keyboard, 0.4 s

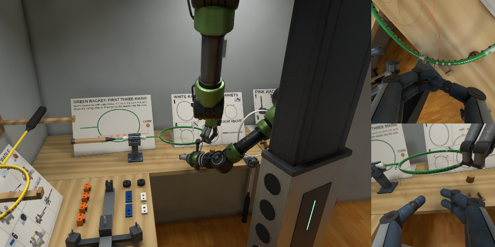R 42 678 1123, -22 39 89, 97 5 22, 29, tips 0 -24 145, 12 22 146, -12 22 146. L 131 663 1219, -17 96 -21, 61 26 75, 0, tips 0 5 129, 12 -5 130, -12 -4 130. Base. Camera 1561, 1 42 91, 100 -3 0

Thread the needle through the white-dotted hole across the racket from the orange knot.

L> a3 w4 index 0 1 0
